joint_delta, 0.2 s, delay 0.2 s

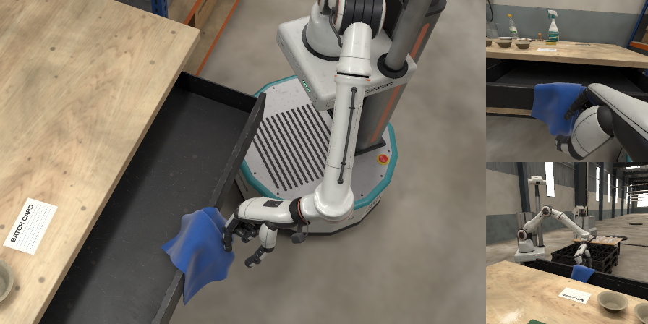R joints -60 45 84 -76 73 143, 566 502 824, 44 26 -86, 51 -86 0, 23, tips 21 35 177, 22 98 178, 9 62 105, -14 57 93, -30 55 85. Torso joints 455. Camera 853 975 2239, -24 -43 -87, -92 40 6

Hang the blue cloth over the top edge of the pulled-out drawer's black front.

R479431523509549453508t500494500i499506500m500500500r500500500l501500500
